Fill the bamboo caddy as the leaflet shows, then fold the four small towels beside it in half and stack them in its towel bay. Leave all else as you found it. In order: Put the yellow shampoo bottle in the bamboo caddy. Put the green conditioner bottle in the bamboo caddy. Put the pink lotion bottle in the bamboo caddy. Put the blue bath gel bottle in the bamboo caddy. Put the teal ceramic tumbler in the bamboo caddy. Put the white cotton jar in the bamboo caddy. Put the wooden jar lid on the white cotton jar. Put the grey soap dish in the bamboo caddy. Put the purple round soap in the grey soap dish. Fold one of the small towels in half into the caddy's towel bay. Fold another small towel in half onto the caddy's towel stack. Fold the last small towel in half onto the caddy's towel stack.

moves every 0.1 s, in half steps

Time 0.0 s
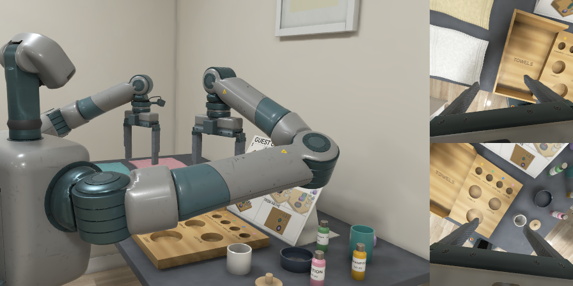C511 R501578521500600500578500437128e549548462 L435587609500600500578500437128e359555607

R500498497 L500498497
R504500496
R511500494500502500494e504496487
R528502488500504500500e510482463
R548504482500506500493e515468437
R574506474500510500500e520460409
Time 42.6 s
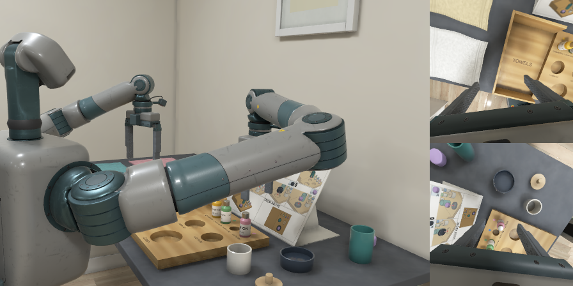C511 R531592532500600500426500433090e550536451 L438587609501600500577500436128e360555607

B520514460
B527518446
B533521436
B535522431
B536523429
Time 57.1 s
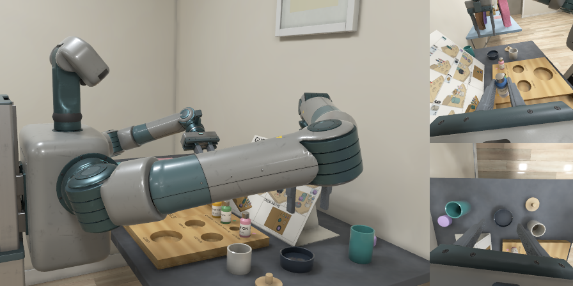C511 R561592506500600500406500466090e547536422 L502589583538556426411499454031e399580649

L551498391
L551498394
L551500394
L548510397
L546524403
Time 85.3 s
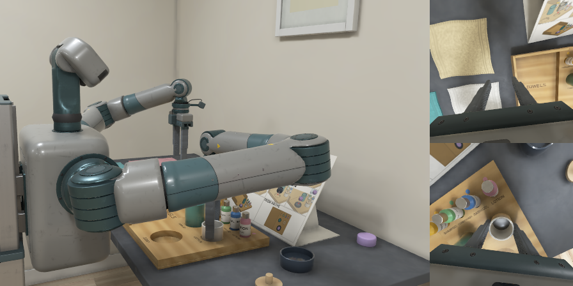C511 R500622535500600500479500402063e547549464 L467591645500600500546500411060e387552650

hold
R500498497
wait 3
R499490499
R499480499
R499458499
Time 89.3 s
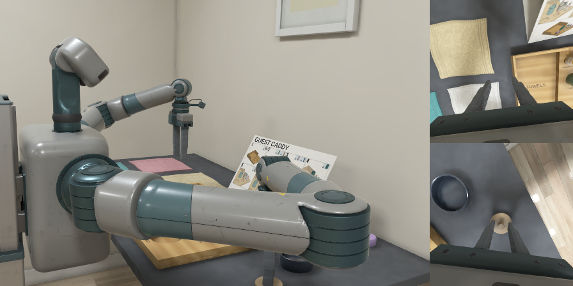C511 R533628478500600500479500402037e542560393 L467591645500600500546500411060e387552650

hold
R499498499500500500496
hold
hold
hold
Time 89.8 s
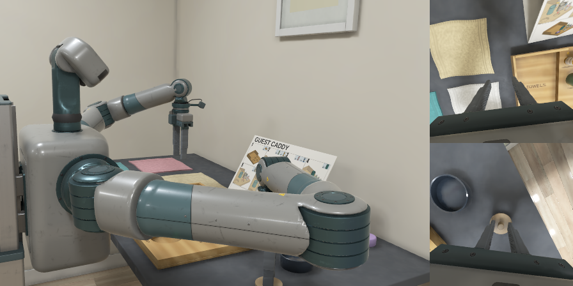C511 R534628478500600500479500402036e542560393 L467591645500600500546500411060e387552650

hold
R499500499501500499494
hold
R499500499500500500494
hold
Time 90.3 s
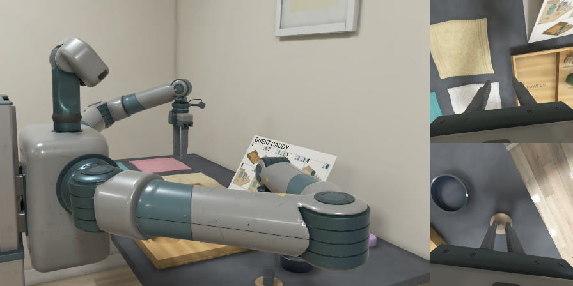C511 R533628478500600500479500402024e542560393 L467591645500600500546500411060e387552650

R499498499500500500494
hold
R500498497500500500494
hold
hold
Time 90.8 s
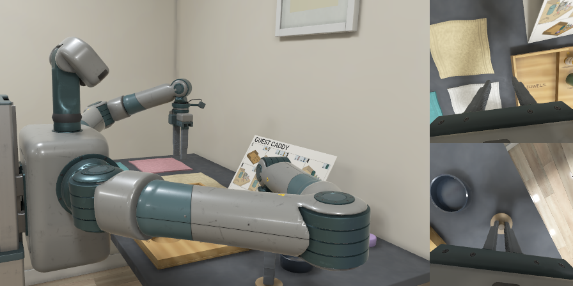C511 R534628478500600500479500402017e542560393 L467591645500600500546500411060e387552650

hold
R499498499500500500494
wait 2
R499490499
R497480500
R497460500e500478500
R497440500e499464501
R496414502
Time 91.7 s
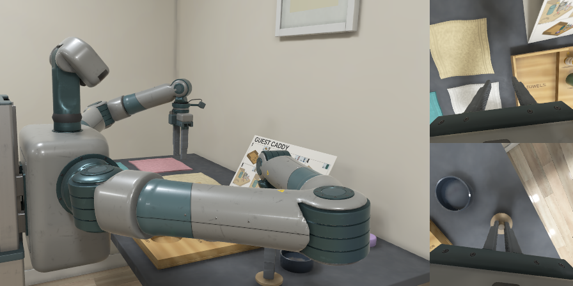C511 R533624478500600500479500402016e542557393 L467591645500600500546500411060e387552650

R492398509
R478400529
R465416555
R451444578500502500500e526456591
R442470594e528462610
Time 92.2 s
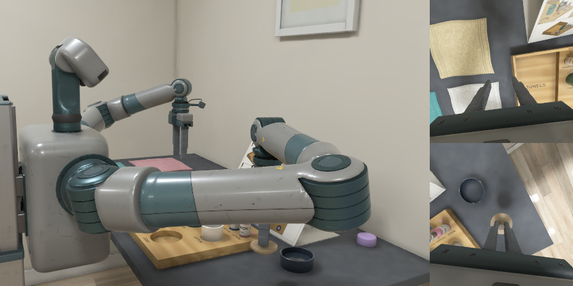C511 R529605485500600500479500402016e544546402 L467591645500600501546500411060e387552650

R435488601e526468621
R432496604e522474628
R433496605e516478631
R433496605e511480628
R433496605e502482632
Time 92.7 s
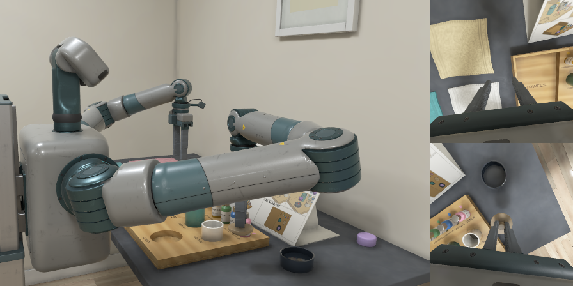C511 R516603507500600499478500402016e548540429 L467591645500600500546500411060e387552650

R432498604e496484629
R433498605e489486630
R435500601e484488625
R446510586
R458522568
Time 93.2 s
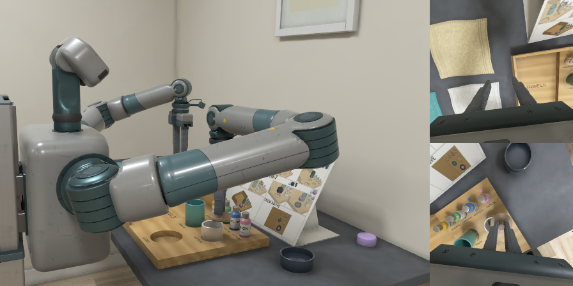C511 R503603528500600499478499402016e546536456 L467591645500600500546500411060e387552650

R473526543
R482524525
R492514512
hold
hold
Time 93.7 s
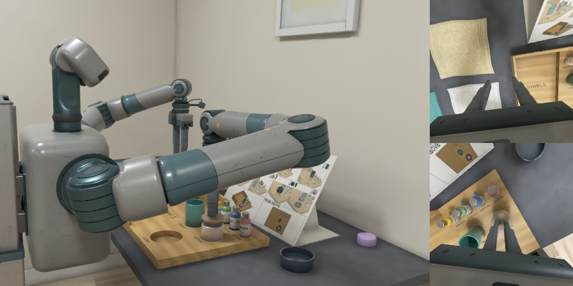C511 R499608535500600500478500402016e545539463 L467591645500600500546500411060e387552650

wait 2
R500500497
R499504499
R497508500
R496510499
R497510497
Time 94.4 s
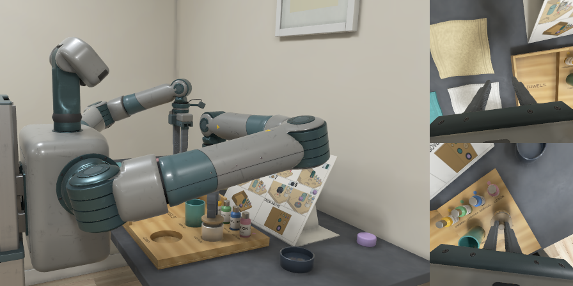C511 R499609535500600500478500402016e545540464 L467591645500600500546500411060e387552650

R500510497
R500510497
R500510497
R500510497
R499510499
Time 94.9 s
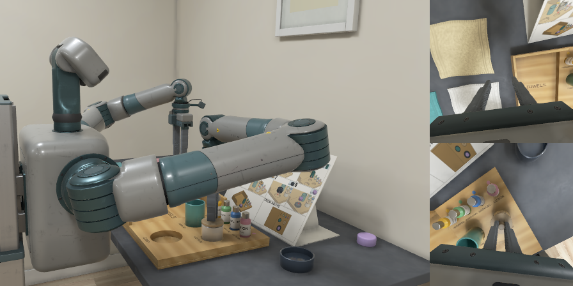C511 R499611535500600500478500402016e545541464 L467591645500600500546500411060e387552650

R499510499
R497510497
R497512497
R500498497
R499498499
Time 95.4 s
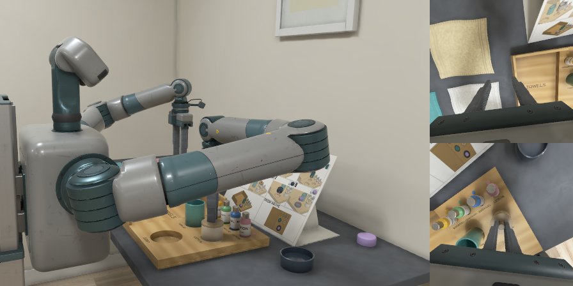C511 R499612535501600500478500402016e545542464 L467591645500600500546500411060e387552650

hold
hold
hold
hold
R498498496500500500521
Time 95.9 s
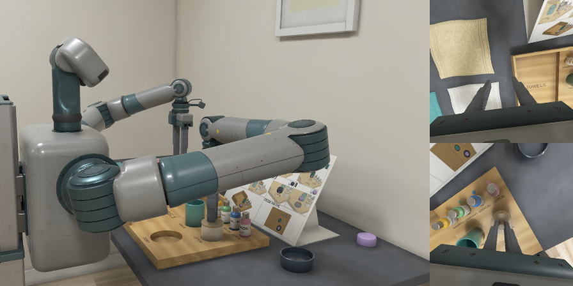C511 R499612535500600500478500402016e545542464 L467591645500600500546500411060e387552650

hold
hold
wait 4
R499492499
R499480499
R499460499
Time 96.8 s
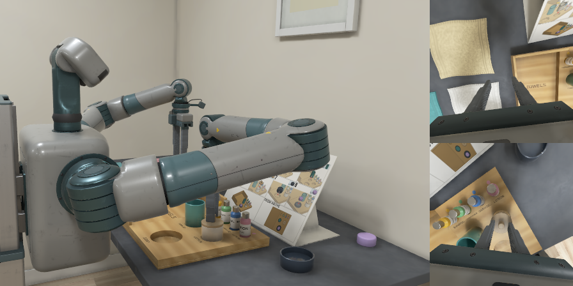C511 R499610535500600500478500402037e545541464 L467591645500600500546500411060e387552650

R504444496501498501512
R531444482503494500500
R560454466501490501526
R586476452500486500500
R602492445500484500514
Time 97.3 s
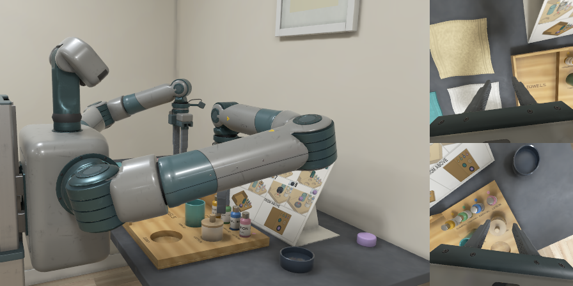C511 R509602530500600501484501401076e546538455 L467591645500600500546500411060e387552650

R607506442500482500500e517524409
R610510439500482500514
R609510438499482499500
R609508438500482497515
R609512441500482497500
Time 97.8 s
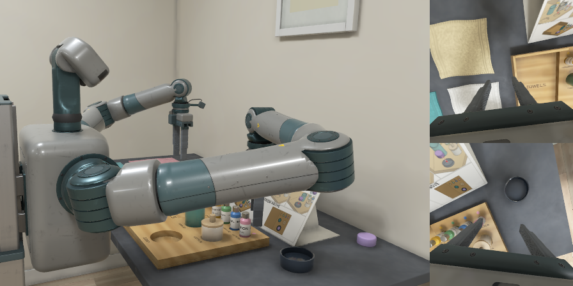C511 R531604518500600501497501400106e549543437 L467591645500600500546500411060e387552650

R610518442501482499508
R606534449500486500500
R599548456
R583558468499496499500
R565556478500498497504
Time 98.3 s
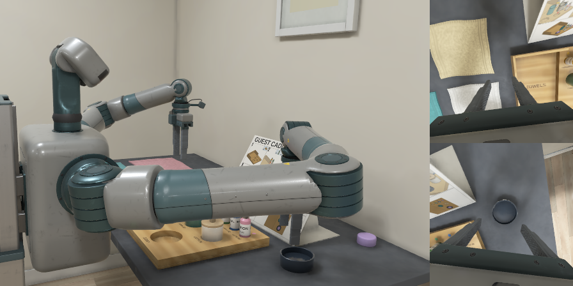C511 R552612509499600501505501400118e550551424 L467591645500600500546500411060e387552650

R542546488
R527532492e501514496
hold
hold
hold
hold
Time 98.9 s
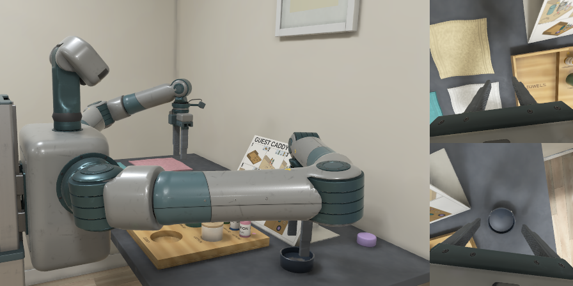C511 R556618508500600501505501400118e550554423 L467591645500600500546500411060e387552650

R500504497500500500503
R500510497500500500496
R500522497
R501530499
R501538499
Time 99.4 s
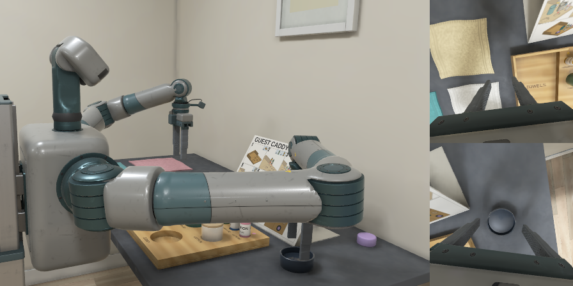C511 R557621508500600501505501400121e550556423 L467591645500600500546500411060e387552650

R503540497500502500504
R500534497
R500524497500502500494
hold
hold
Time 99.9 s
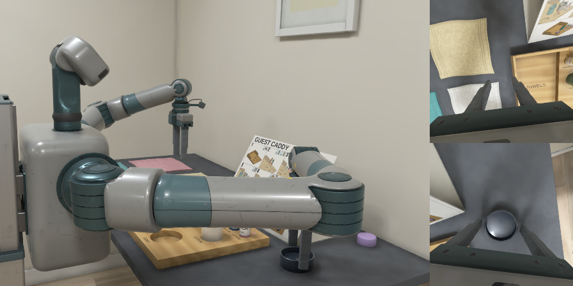C511 R557627508500600500504500400109e550560423 L467591645500600500546500411060e387552650

hold
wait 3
R499498499500500500493
hold
R499498499500500500493
hold
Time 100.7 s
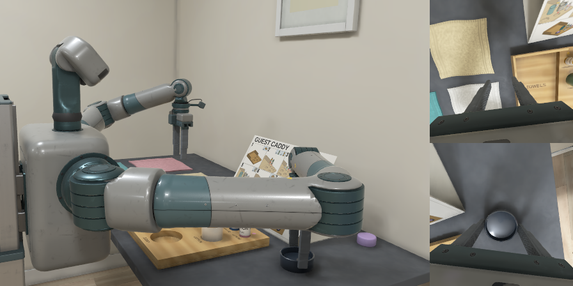C511 R557627508500600500504500400095e550560423 L467591645500600500546500411060e387552650

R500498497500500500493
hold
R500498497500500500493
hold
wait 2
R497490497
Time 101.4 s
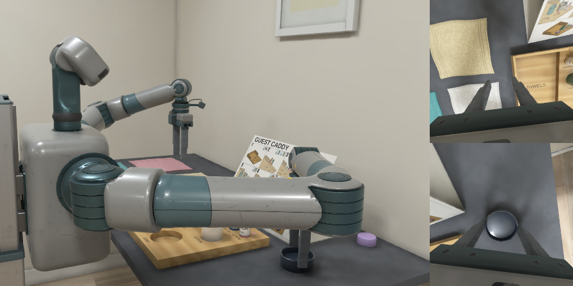C511 R557627508500600500504500400089e550560423 L467591645500600500546500411060e387552650

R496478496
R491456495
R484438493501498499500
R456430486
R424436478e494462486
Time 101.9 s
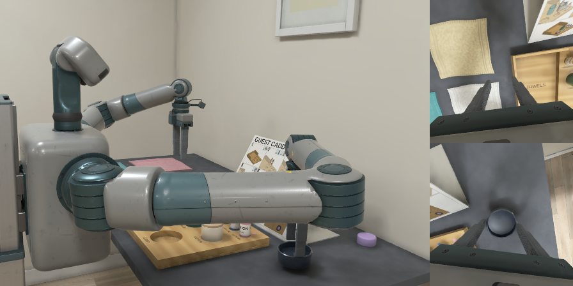C511 R555619507500600501505501400090e550556422 L467591645500600500546500411060e387552650

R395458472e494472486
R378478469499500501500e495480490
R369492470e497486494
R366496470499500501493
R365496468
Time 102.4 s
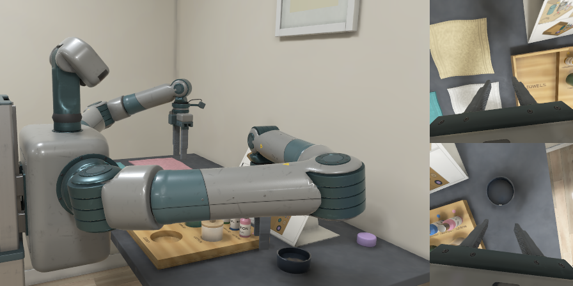C511 R528613501502600500505500400075e549550419 L467591645500600500546500411060e387552650

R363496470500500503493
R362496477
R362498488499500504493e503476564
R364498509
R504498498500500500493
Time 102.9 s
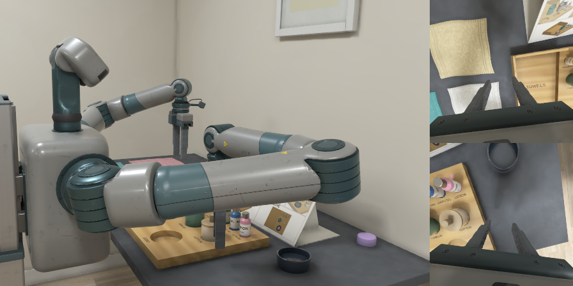C511 R501613499501600500505500400053e549546428 L467591645500600500546500411060e387552650

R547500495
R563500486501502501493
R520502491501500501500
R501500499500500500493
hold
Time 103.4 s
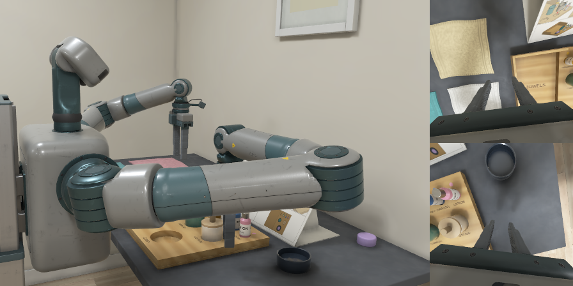C511 R509613498501600501504501400040e549548423 L467591645500600500546500411060e387552649

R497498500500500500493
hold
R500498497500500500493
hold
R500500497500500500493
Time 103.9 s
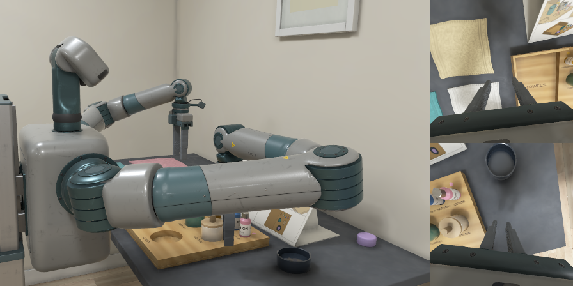C511 R509613498501600500504500400018e549548424 L467591645500600500546500411060e387552650

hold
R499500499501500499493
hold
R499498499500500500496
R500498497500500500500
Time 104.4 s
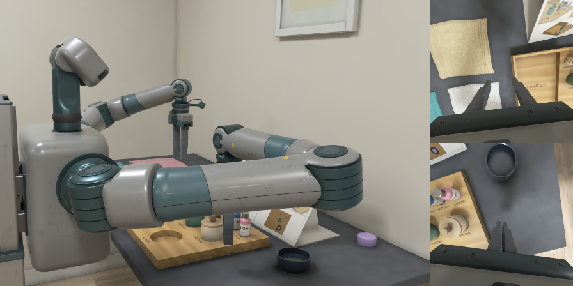C511 R509613498501600501504501400005e549548424 L467591645500600500546500411060e387552650

R503498497500500500520
R510498498
R523498502500500500528
R541498506
R564500511500500500528
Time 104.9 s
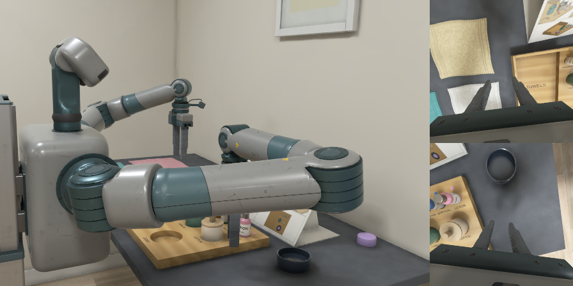C511 R514613499501600500504500400056e549549423 L467591645500600500546500411060e387552650

R587500516
R605500520500500500527e500514486
R615498521e500512492
R619502522500500500517e501512499
R619508522e503516506
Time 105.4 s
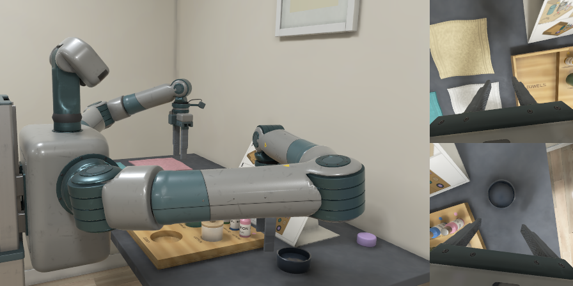C511 R536613504500600500505500400114e549551420 L467591645500600500546500411060e387552650

R612516521500500500503e503514514
R597524517e505520515
R575524514500500497500e505520515
R553520508e503514511
R531514505
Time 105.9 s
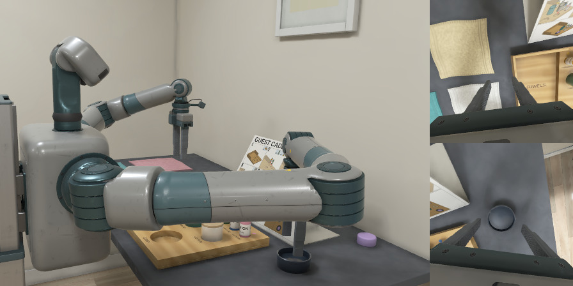C511 R553618507500600499505499400117e550555422 L467591645500600500546500411060e387552650

R517506502
hold
hold
hold
R499504499
R499512499500500500496
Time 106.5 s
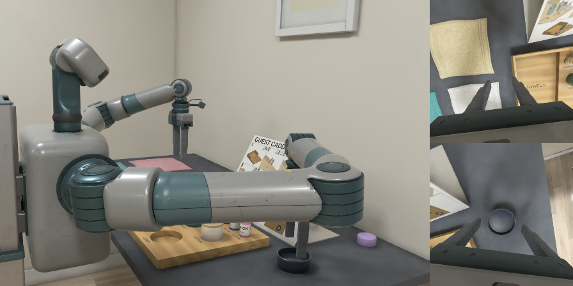C511 R555618507501600500505500400117e550555423 L467591645500600500546500411060e387552650

R499526499
R500538497501500501494
R500546497
R500548497
R500540497
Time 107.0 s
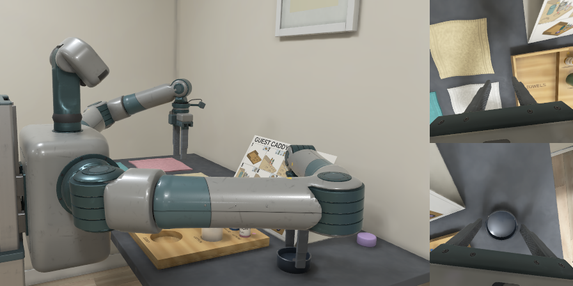C511 R555627507500600500505500400109e550559422 L467591645500600500546500411060e387552650

R499528499
R501514499
R499504499501500499503
hold
R499498499500500500495
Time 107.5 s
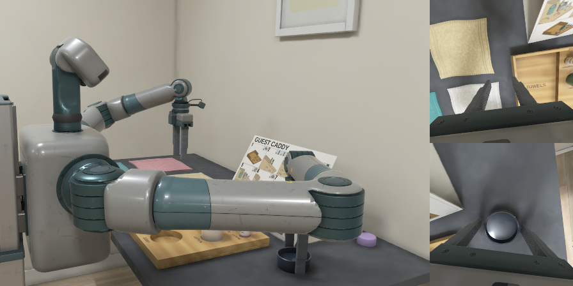C511 R555630507500600500505500400110e550561422 L467591645500600500546500411060e387552650

R500498497
hold
hold
hold
R499498499500500500460
R499498499500500500460
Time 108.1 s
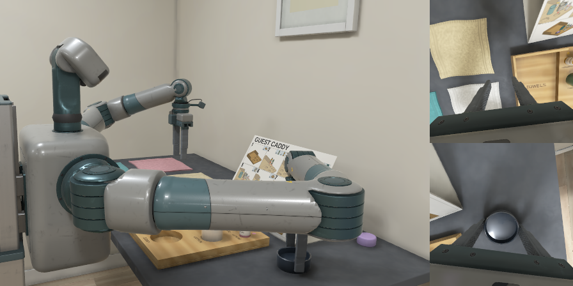C511 R555630507500600500505500400090e550561422 L467591645500600500546500411060e387552650

R499500499501500499490
R499500499501500499490
R499500499500500500490
hold
hold
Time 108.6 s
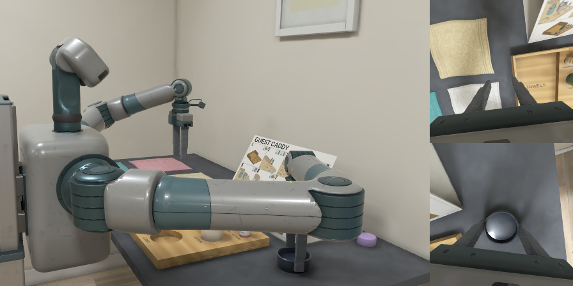C511 R555630507500600500505500400089e550561422 L467591645500600500546500411060e387552650

hold
R499498499
R499494499
R499490499
R499486499
R499482499
R500482497
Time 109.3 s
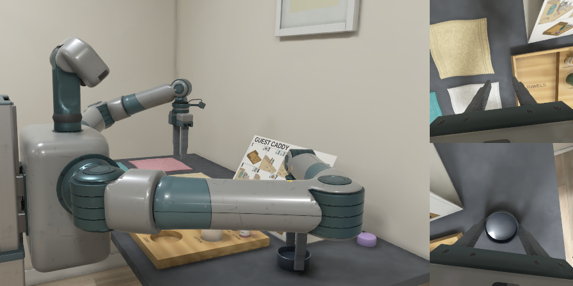C511 R555628507500600500505500400089e550561422 L467591645500600500546500411060e387552650

R500484497
R500486497
hold
hold
hold
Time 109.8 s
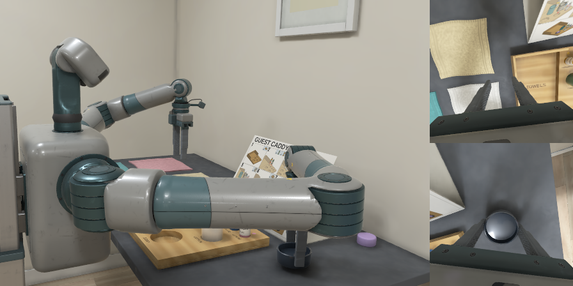C511 R555626507500600500505500400089e550560422 L467591645500600500546500411060e387552650

hold
R494496497
R489494495
R476492491
R466490487
R450488480
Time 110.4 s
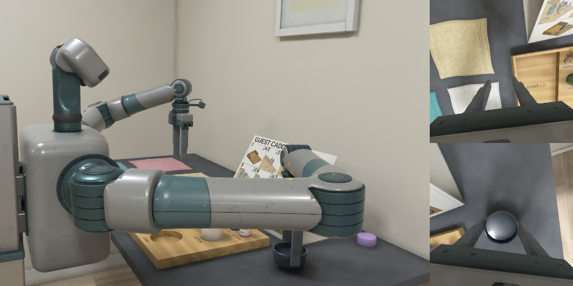C511 R552626506500600500505500400089e550559421 L467591645500600500546500411060e387552650

R437484476
R426482471e497490477
R419480470e497486480
R413480470e497482483
R412480471
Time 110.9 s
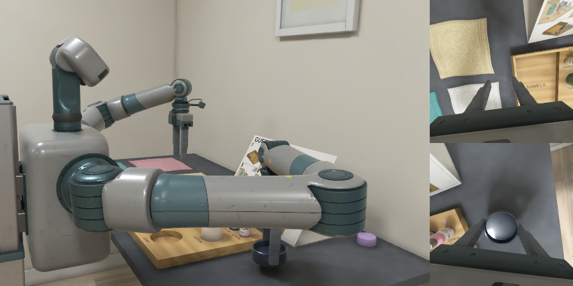C511 R535622501501600500505500400089e549557417 L467591645500600500546500411060e387552650

R409482474
R407484478
R406486480
R406488483
R406488486
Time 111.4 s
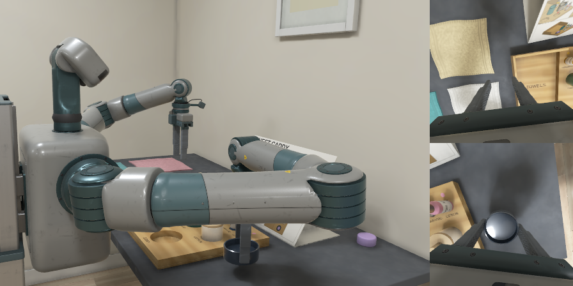C511 R517619497501600500505500400089e549554418 L467591645500600500546500411060e387552650

R406490488e504480537
R407490497
R407492505
R409492521
R413492533
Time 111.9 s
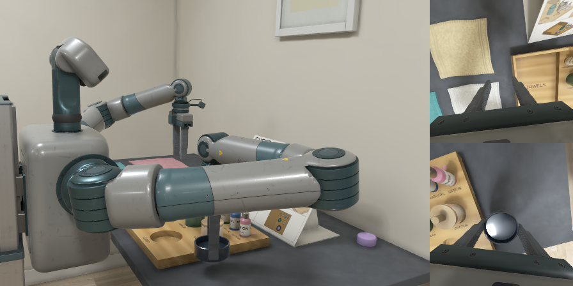C511 R498618498501600500504500400089e550550430 L467591645500600500546500411060e387552650

R421494546
R425496556501500501500
R431496561e487484612
R435496565
R438496568
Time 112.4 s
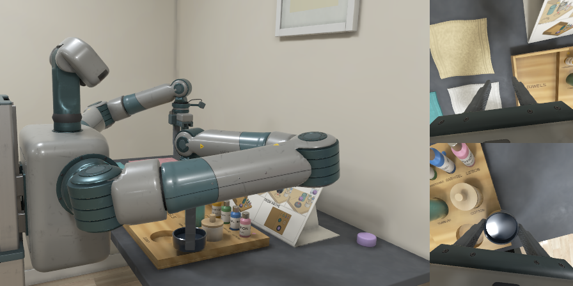C511 R483618511500600500504500400089e548547454 L467591645500600500546500411060e387552650

R437498570
R438498571
R438498568
R444498565
R448502561e464496582
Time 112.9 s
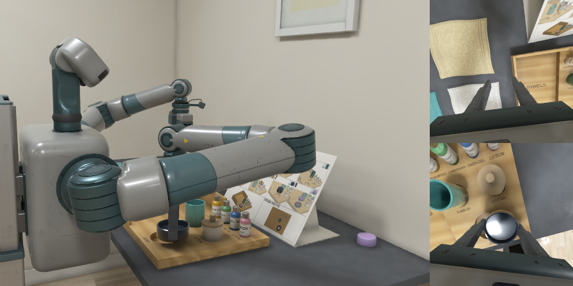C511 R472618524500600500504500400089e542546477 L467591645500600500546500411060e387552650

R460506553
R473512543
R484512532
R489510520
hold
